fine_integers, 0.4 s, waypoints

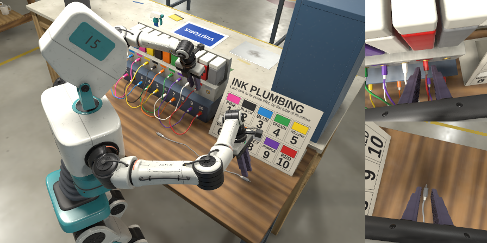R 567 -338 58, 16 -34 -93, -90 -43 0, 24. L 599 118 177, 35 15 -93, 40 -92 0, 26. Base. Camera -88 -870 1071, 39 62 -69, 86 -51 3
56744,-33765,5802,24458,-15478,4791,2382,59881,11779,17684,-29505,-6104,-5770,2583,0,0,0

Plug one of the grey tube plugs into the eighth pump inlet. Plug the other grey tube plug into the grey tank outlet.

56759,-33768,5780,24493,-15458,4786,2382,52880,9707,21304,-27450,-10964,-5356,2583,4,1,0
